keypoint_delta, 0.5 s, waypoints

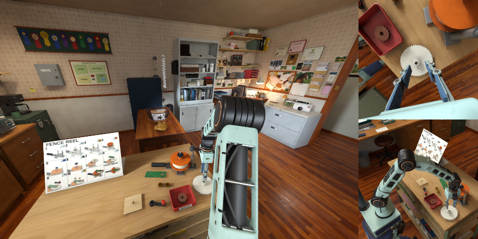R 152 591 549, 0 100 0, 1 0 100, 46. Camera 683, 0 39 92, 100 0 0

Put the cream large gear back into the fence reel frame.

R502557496500499500500500500
